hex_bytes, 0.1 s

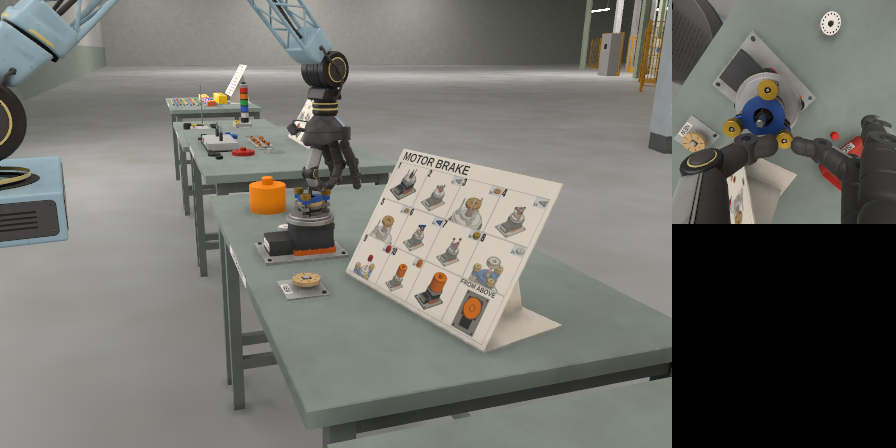R -24 318 1388, 0 100 -1, 52 0 85, 14, tips 0 -19 158, 30 106 171, 0 18 161, -30 99 174. Base. Camera 472, 0 28 96, 100 0 0

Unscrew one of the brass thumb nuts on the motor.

80D7FD7FF80B8165B9FFE800800800800800800800800800800800800800800800
